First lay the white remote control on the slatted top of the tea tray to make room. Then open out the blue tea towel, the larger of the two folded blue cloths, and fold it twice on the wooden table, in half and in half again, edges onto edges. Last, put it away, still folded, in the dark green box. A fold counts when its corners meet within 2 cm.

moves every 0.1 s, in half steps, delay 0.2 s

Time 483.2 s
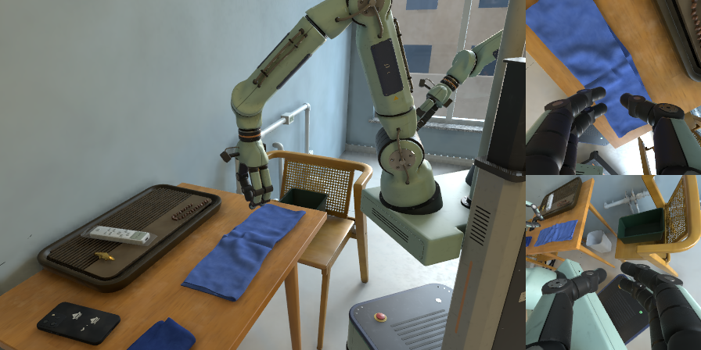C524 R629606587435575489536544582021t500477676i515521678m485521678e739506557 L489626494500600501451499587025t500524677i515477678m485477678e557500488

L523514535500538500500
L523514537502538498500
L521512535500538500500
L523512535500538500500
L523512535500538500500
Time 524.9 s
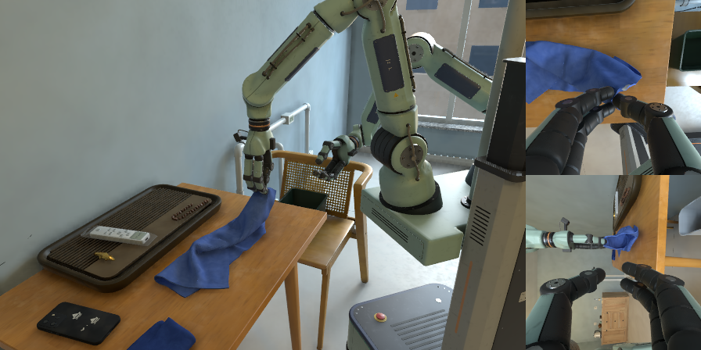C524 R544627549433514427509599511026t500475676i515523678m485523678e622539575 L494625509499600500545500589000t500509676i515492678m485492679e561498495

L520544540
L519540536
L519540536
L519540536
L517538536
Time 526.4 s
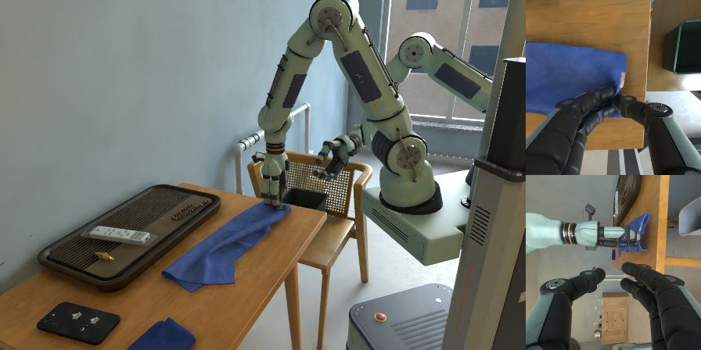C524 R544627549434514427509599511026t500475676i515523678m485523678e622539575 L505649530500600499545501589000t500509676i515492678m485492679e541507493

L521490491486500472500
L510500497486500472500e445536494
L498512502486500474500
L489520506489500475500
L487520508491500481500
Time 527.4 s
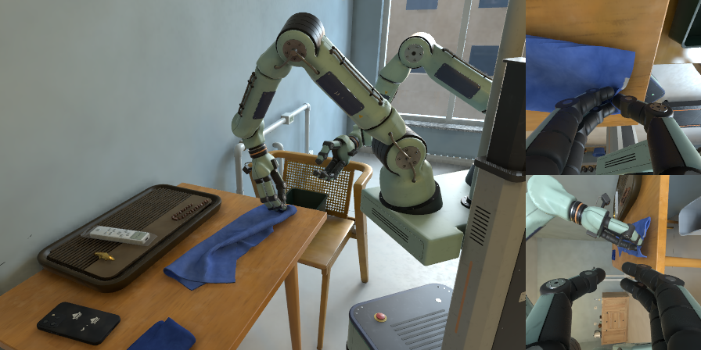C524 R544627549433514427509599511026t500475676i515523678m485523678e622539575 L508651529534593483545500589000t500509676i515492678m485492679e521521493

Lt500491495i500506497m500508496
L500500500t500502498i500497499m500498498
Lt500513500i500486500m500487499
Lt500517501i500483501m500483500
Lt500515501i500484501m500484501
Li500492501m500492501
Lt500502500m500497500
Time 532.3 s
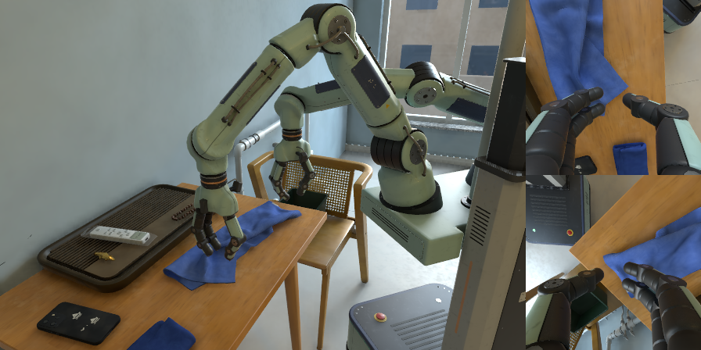C524 R518637524500600500405500469031t500473676i515526678m485526678e606555517 L469636447500600500582500442031t500527676i515474678m485474678e534514476

Le505500491
hold
Le506500485
hold
Le508502485
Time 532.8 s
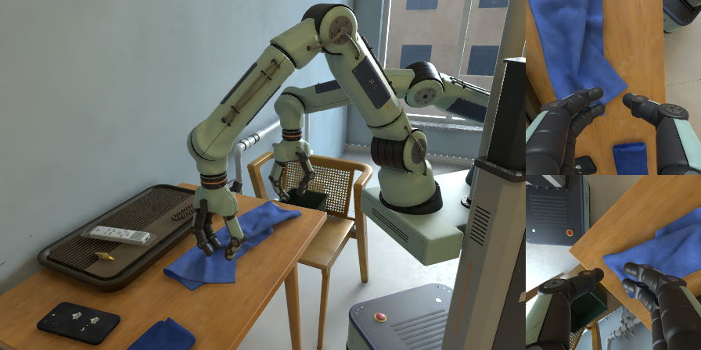C524 R518637524500600499405500469031t500473676i515526678m485526678e606555517 L469636447500600500582500442031t500527676i515474678m485474678e535514475

hold
Le508502483
hold
Le506502483
hold
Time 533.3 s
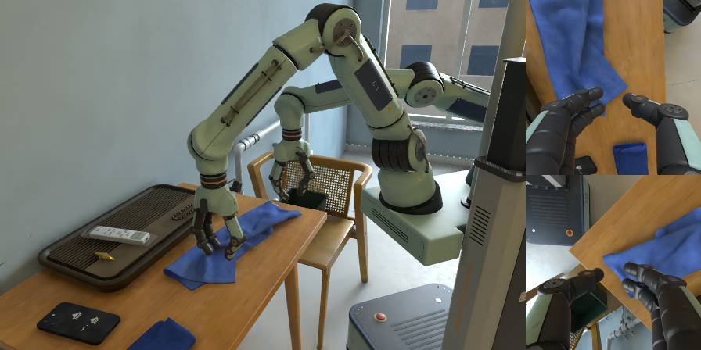C524 R518637524500600499405500469031t500473676i515526678m485526678e606555517 L469636447500600500582500443031t500527676i515474678m485474678e537514470

Le506502485
R500508498500504500500t500503500i500498500m500497500 L502508500500504500500t500497500i500503500m500502500
R499526492502514500500t500501500i500499500m500499500 L508528499500512500500t500499500i500502500m500501500
R500544488502522500500t500504499i500497499m500497499 L512544500500518500500t500496499i500504499m500503499
R500550488500522500500t500502500i500499500m500498500 L510550499500518500500t500498500i500502500m500502500
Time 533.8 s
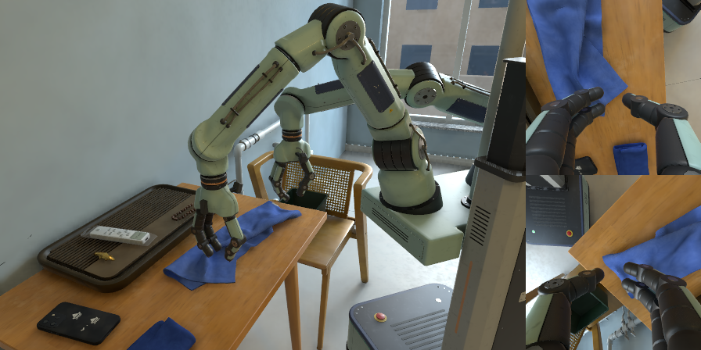C524 R518639523500600500404500473028t500474676i515525678m485525678e605556516 L469639447500600500580500440028t500525676i515476678m485475678e537515467

R501548490500516500500t500501500m500499500 L508546499500514500500i500502500m500501500
R499544494500508500500t500503500i500498500m500497500 L504542499t500495499i500505499m500504500
R500534498t500500501i500499500m500499500 L502534500t500499500i500501500m500501500
Rt500501500 L502518500t500501500
Rt500499500i500499500 Lt500502501m500500501
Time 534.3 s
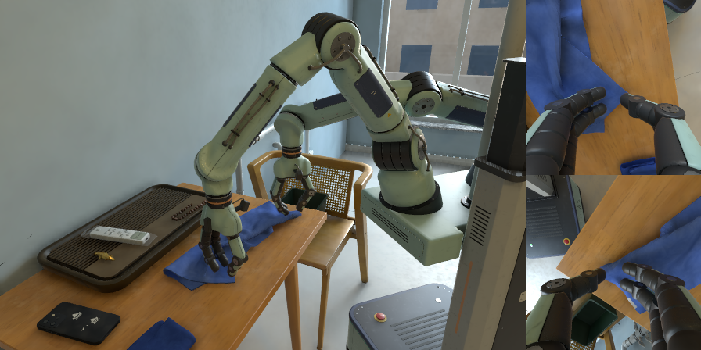C524 R517650521501600500401501485023t500477676i515523678m485522678e604561514 L471650447500600500573500432020t500521676i515480678m485478678e534519463

R500498500
L500500500
hold
L498504502e493500509
L499506504
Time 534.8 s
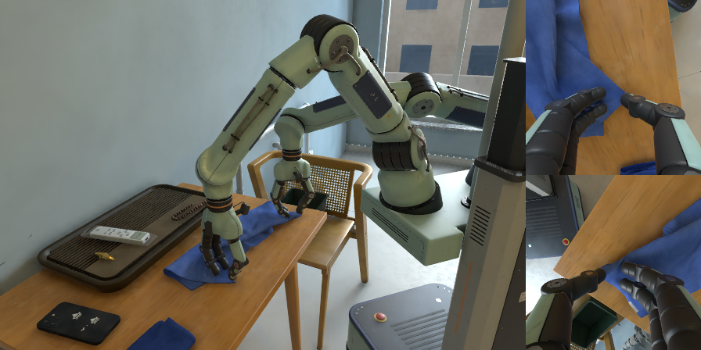C524 R517651521500600500401500485023t500476676i515522677m485522678e604562514 L471651447500600500573500432022t500523677i515479678m485478679e533520462

L497508505
L500510500
L500512500
L500498500i500499500m500499500
hold
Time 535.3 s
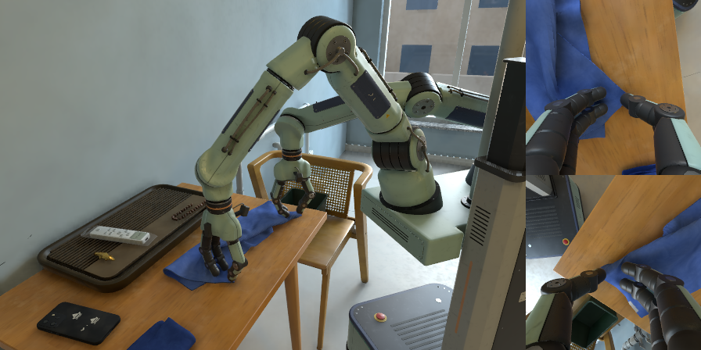C524 R518651521500600500401500485023t500476676i515522677m485522678e604561514 L470653448500600500573500432022t500523677i515479678m485479678e532521463

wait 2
Lm500499500
hold
Lt500497500i500502500m500502500
L502502500t500495500i500504500m500504500
Lt500495500
Lt500495500i500504500m500504500
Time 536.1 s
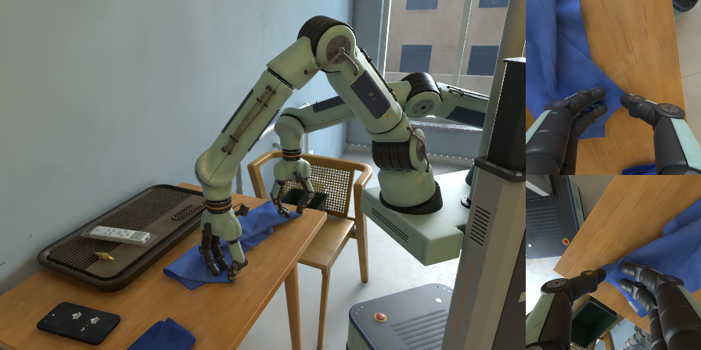C524 R517651521500600500401500485023t500476676i515522677m485522678e604561514 L470652448500600500573500432021t500522677i515479678m485479678e532521463

L500502500t500495500i500504500m500504500
Lt500495500i500504500m500504500
Lt500495500i500504500m500504500
L502504500t500495500i500504500m500504500
Lt500495500i500505500m500504500
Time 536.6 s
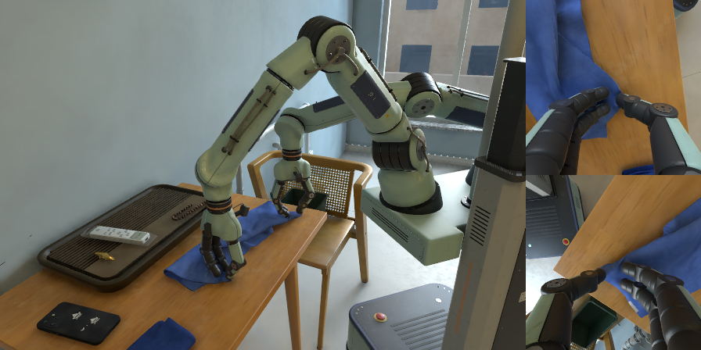C524 R517651521500600500401500485023t500476676i515522677m485522678e604561514 L470653448500600500573500432008t500514677i515485678m485485678e532521463

L502502500t500495500i500505500m500504500
Lt500495500i500505500m500504501
Lt500495500i500505500m500504501
L500504500i500505500m500504500
Li500506500m500506500
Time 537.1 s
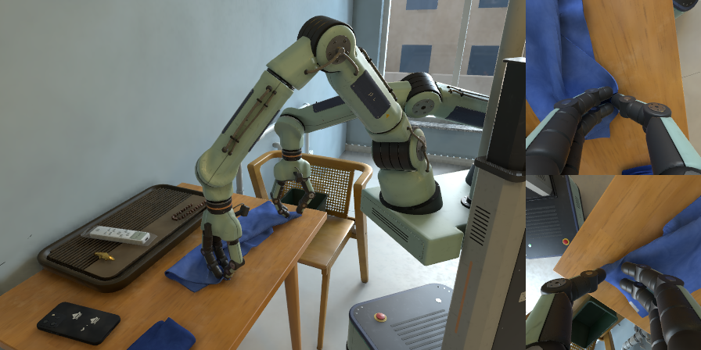C524 R517651521500600500401500485023t500476676i515522677m485522678e604561514 L470653448500600500573500432000t500507677i515491678m485490678e532521463

hold
L502502498t500493497i500505498m500505498
Lt500486493i500510495m500510495
Lt500480489i500515492m500514493
Lm500514493
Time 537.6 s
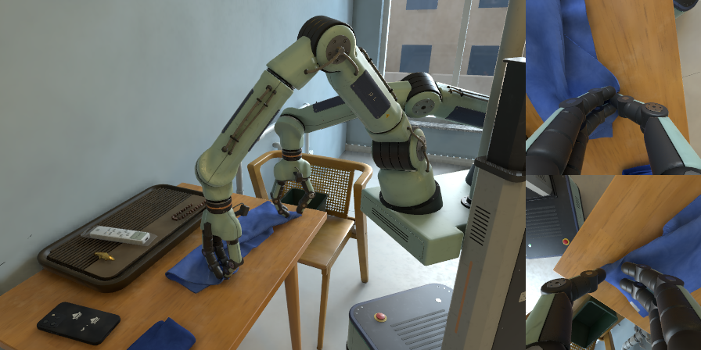C524 R518651521500600500401500485023t500476676i515522677m485522678e604561514 L470652448500600500573500432000t500505677i515495679m485495678e532521463

L500502500
hold
hold
R500502500
R500506500
R500500500 L500500500
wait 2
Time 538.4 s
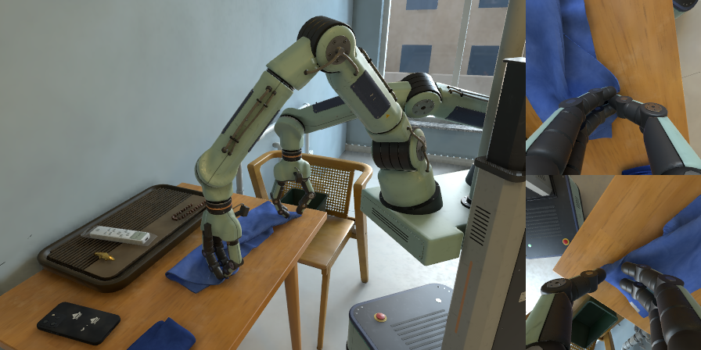C524 R517652521500600500401500485023t500476676i515522677m485522678e603562514 L470653447500600500573500432000t500503676i515496678m485496677e532521463

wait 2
Ri500501500
Rt500503500i500498500m500497500
R500502500t500505500i500496500m500496500
R500504500m500496500
R500504500t500504500i500496500m500496500
R500504500t500504500i500496500m500496500
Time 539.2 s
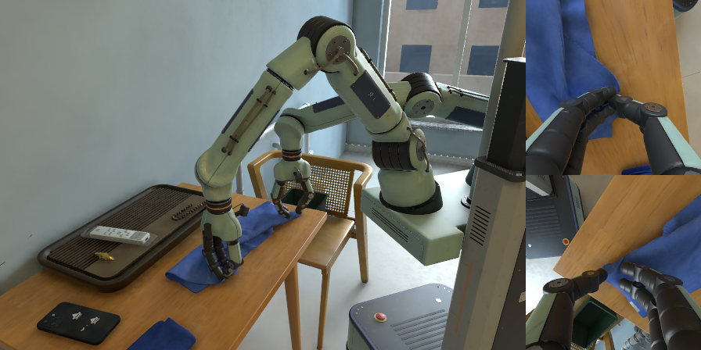C524 R517652521500600500401500485017t500480676i515520678m485519678e603562514 L470653447500600500573500432000t500503676i515496678m485496677e532521463

R500504500t500504500m500496500
Rt500504500i500496500m500496500
R502502500t500504500i500496500m500496500
Rt500504500m500496500
R502504500t500505500i500496500m500496500
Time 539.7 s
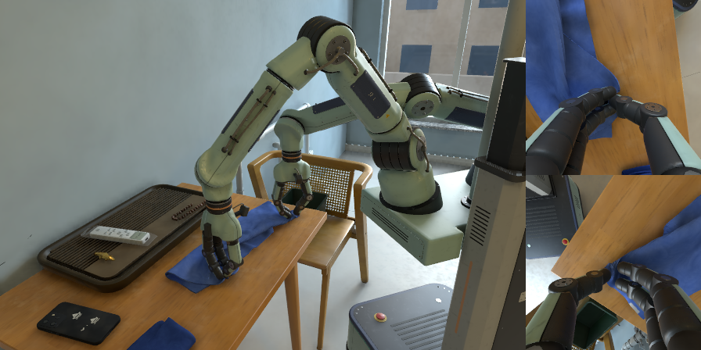C524 R517652521500600500401500485005t500486676i515515678m485513678e603562514 L470653447500600500573500432000t500503676i515496678m485496677e532521463

Rt500505500i500496500m500495500
Rt500505500m500495500
Rt500505500i500496500m500495500
Rt500502499i500495500m500494499
Rt500504499i500499500m500497499
Rt500512495i500493497m500491496
Rt500519491i500488494m500486493
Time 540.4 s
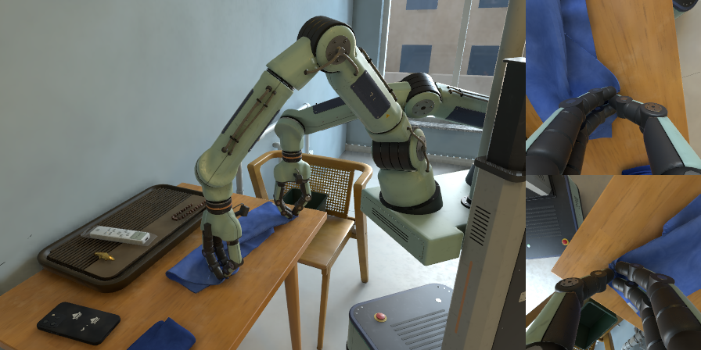C524 R517652521500600500401500485000t500489678i515512679m485508679e603562514 L470653447500600500573500432000t500503676i515496678m485496677e532521463

Rt500522488i500484493m500483492
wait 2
R500500500 L500500500t500483491i500514493m500513494
Lt500494495i500504496m500504497
Lt500512499i500489499m500489499
Lt500523501i500485500m500481501
Lt500523502m500481502
Li500485501m500486501
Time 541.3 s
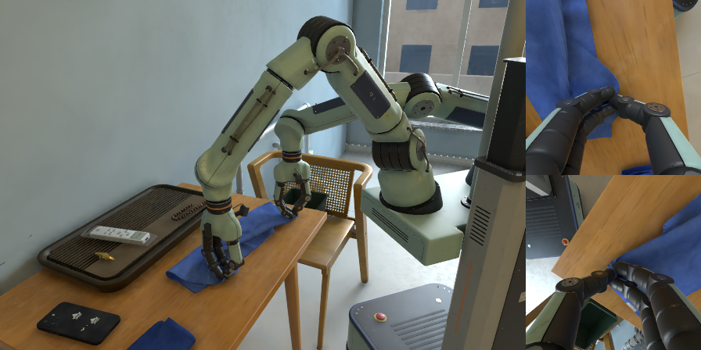C524 R517652521500600500401500485000t500492677i515511677m485507678e603562514 L470653447500600500573500432000t500507674i515492676m485492676e532521463

Lt500507501m500491501
Lt500504500m500493500
Lt500501500m500495501
hold
hold
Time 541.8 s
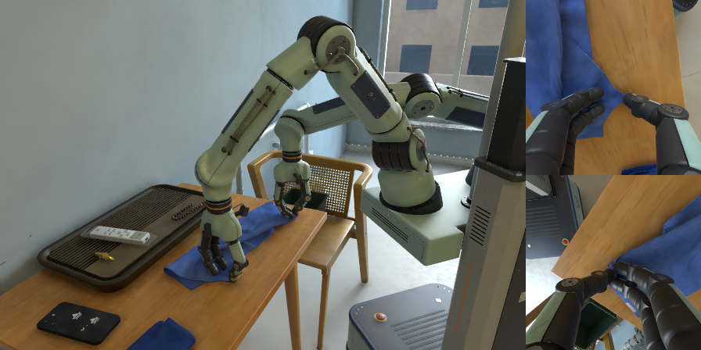C524 R517652521500600500401500485000t500492677i515511677m485507678e603562514 L470652447500600500573500432033t500528677i515474678m485473678e532521463

R503488504491506505500 Lt500497499i500501500m500501500
R505476505480510513500 Lt500494498i500504499m500504499
R505474507474512516500 Lm500504499
R507482507472512516500
R507490505470512516500 Lt500499500i500501500
R507494505468510517500 Lt500501501
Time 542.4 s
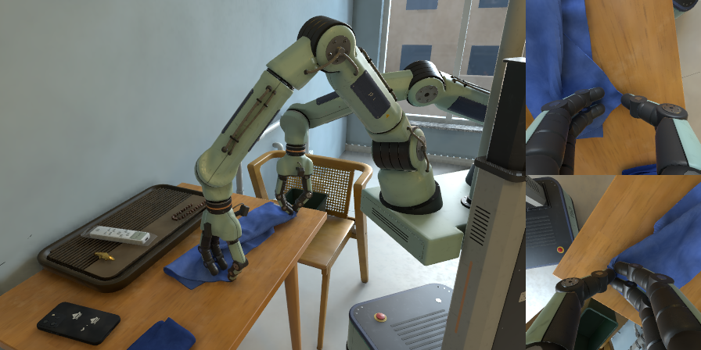C524 R518649522493599489401492491000t500492677i515510677m485507678e606553518 L470652448500600500573500432025t500523675i515477677m485475677e532521463

R506496503466510515500 Lt500502501i500499501m500499501
R505496503468508515500
R505496503472508514500
R505498503477506511500
R502498502487504506500t500518490m500490495
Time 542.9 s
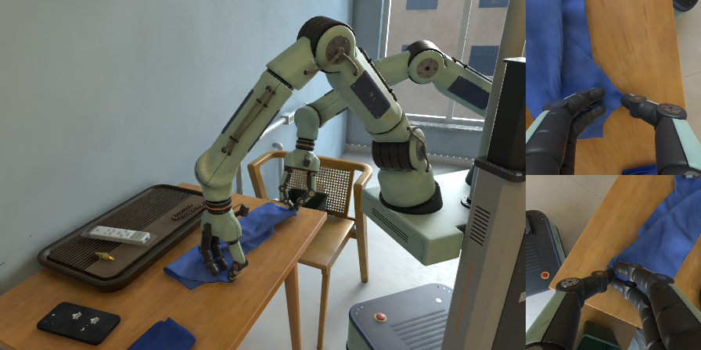C524 R519647522478590464403478505000t500494676i515511678m485503676e611541533 L470653447500600500573500432025t500524676i515477677m485476677e532521463

R502500502
hold
hold
hold
L500482500t500501500
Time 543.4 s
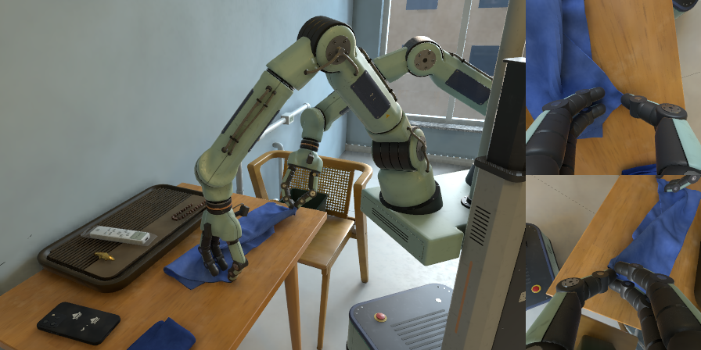C524 R519647522472585455404473510000t500494676i515511678m485502676e612539540 L470652447500600500573500432025t500524676i515477678m485476678e532521463

L500464500e508482525
L500452500t500503501i500497500m500498500e511476535
L500450502e511476535
L500456500m500499500e510480531
L500464500e508486525
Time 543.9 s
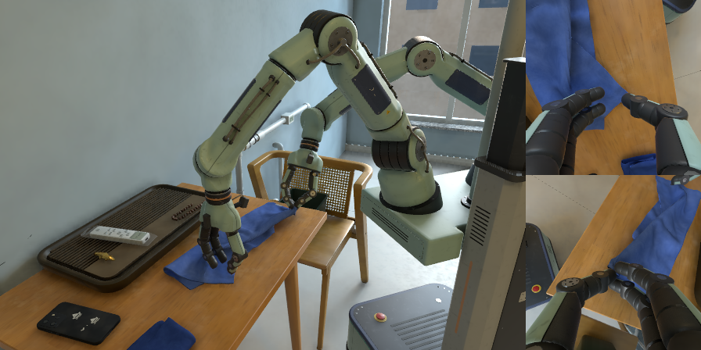C524 R519647522472585455404473510000t500494676i515511678m485502676e612539540 L470645448500600500573500432028t500526676i515476678m485475678e533518467

L500480500
hold
hold
hold
L500498500
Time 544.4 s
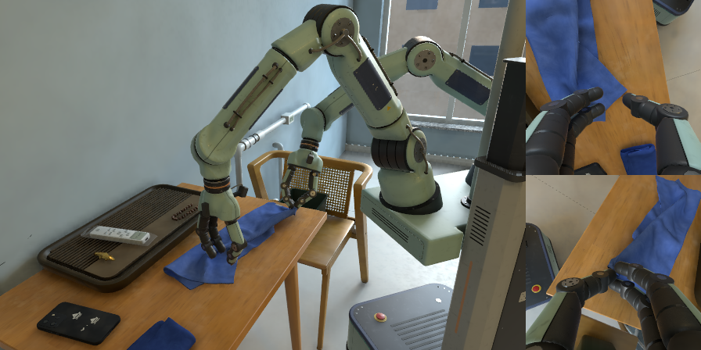C524 R519647522472585455404473510000t500494676i515511678m485502676e612539540 L470639447500600500573500432031t500527677i515474678m485474678e535514472

R506500501503498506500
R514504502512496512500
R525506503519494518500e526462486
R531508502521492521500e531458488 L502500500
R531508504521492523500
R529508504521492521500
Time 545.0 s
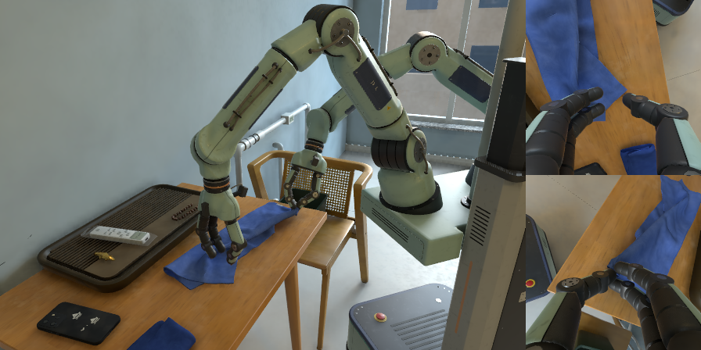C524 R522648522466585460406466505000t500494676i515511678m485502676e615535539 L470639447500600500573500432031t500527677i515474678m485474678e535514472

R527510504516494516500
R527514504
R521514505
R510508503
hold
